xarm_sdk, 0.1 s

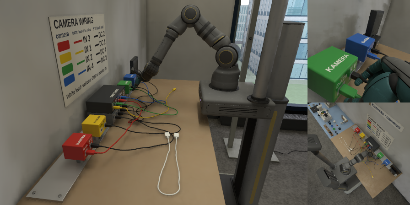R 551 -79 71, 55 2 -84, 8 -100 3, 16, tips 13 19 104, 13 60 105, 5 36 62. Base. Camera 272 1054 495, 13 -90 -41, -99 -14 1
arm.set_servo_cartesian([550.9, -78.7, 71.1, 177.9, -33.1, 5.8])
arm.set_gripper_position(167)
arm.move_thumb(12.9, 19.4, 104.4)
arm.move_index(12.7, 59.6, 105.3)
arm.move_middle(4.8, 36.1, 62.3)
base.move(0.0, 0.0, 0.0)

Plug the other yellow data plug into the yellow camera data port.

arm.set_servo_cartesian([526.7, -81.5, 94.1, 177.9, -33.4, 3.6])
arm.set_gripper_position(184)
arm.move_thumb(12.9, 18.1, 104.4)
arm.move_index(12.6, 60.7, 105.3)
arm.move_middle(4.7, 36.2, 62.4)
base.move(0.2, 0.0, 0.0)
